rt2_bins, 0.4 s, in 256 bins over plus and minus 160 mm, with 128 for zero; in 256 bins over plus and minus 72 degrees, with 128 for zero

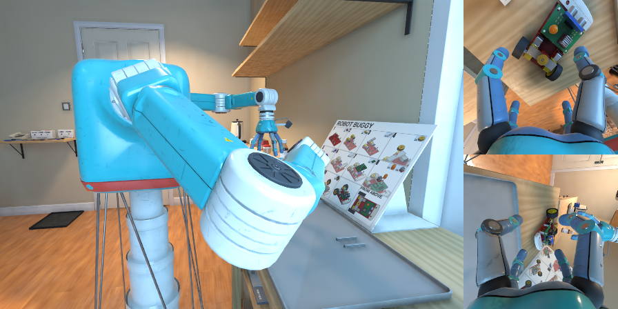R 355 -143 913, 4 88 -48, 72 31 62, 76, tips 0 -45 123, 45 0 123, 0 45 123, -45 0 123. L 459 118 953, 0 -5 -100, 7 -100 5, 124, tips 0 70 124, 68 0 124, 0 -68 124, -68 0 124. Base. Camera 63 -761 1111, 27 95 -17, 96 -27 -1

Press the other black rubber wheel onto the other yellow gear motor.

0 128 128 128 128 128 128 100 128 128 128 128 128 128 128 128 128 128 128 128 125 134 146 128 128 128 0 128 128 128 128 128 128 128 128 128 128 128 128 128 128 128
